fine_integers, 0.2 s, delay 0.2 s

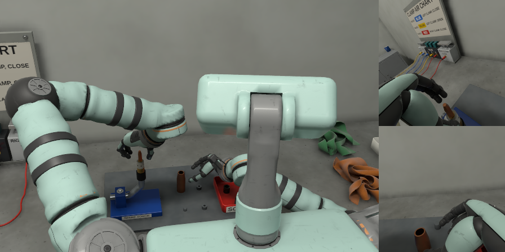R 546 6 81, 22 75 -62, 96 -28 0, 29, tips 13 11 104, 13 68 105, 6 37 62. L 503 157 190, 33 -12 -94, -36 -93 -1, 40, tips 13 -15 105, 20 -68 106, 5 -68 106. Base. Camera -357 172 805, 84 -14 -52, -16 -99 1
54552,627,8135,-19505,-14583,-9456,2917,1273,1068,10432,1288,6814,10549,558,3676,6196,50328,15709,19035,29847,-5598,5457,4022,1291,-1515,10457,1957,-6777,10576,548,-6819,10561,0,0,0

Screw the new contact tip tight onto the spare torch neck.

54571,640,8123,-19512,-14580,-9454,2905,1258,1078,10432,1290,6832,10550,559,3677,6207,50158,15758,18932,28592,-4975,8987,2859,1291,-2106,10357,1957,-5979,10474,547,-5996,10456,0,-1,2
